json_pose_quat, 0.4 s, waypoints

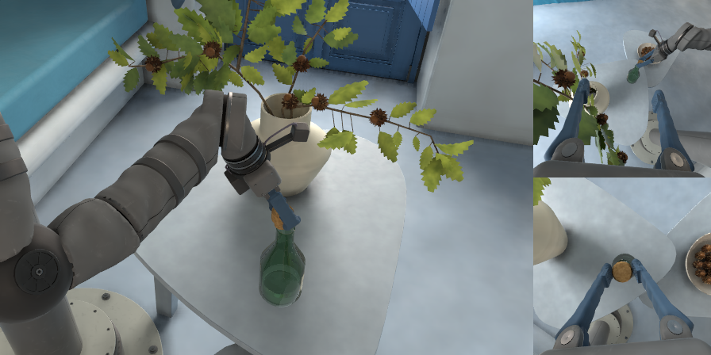R 477 -291 697, 45 -1 -89, -1 -100 0, 38. L 480 55 976, 26 -71 -65, -94 -33 0, 124. Camera 137 -844 1318, 37 67 -64, 89 -45 4
{"right": {"position": [0.477, -0.291, 0.697], "rotation": [0.003, 0.973, -0.003, 0.231], "gripper": 0.038}, "left": {"position": [0.480, 0.055, 0.976], "rotation": [0.240, 0.741, -0.525, 0.342], "gripper": 0.124}}

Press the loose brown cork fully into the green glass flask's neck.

{"right": {"position": [0.486, -0.292, 0.680], "rotation": [0.004, 0.972, -0.003, 0.234], "gripper": 0.029}}
